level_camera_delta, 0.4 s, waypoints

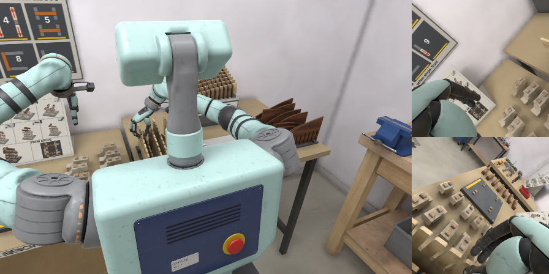R -229 533 874, 0 100 0, -92 0 -40, 14, tips 13 26 104, 18 52 105, 4 53 105. L -408 396 753, 0 100 0, 40 0 -92, 81, tips 13 10 103, 18 -89 104, 3 -89 105. Base. Camera 658, 2 52 85, 100 -4 0

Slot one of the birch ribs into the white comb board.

R500511499499500501501t500500500i500500500m500501500 L500500500500500500500 B500500500
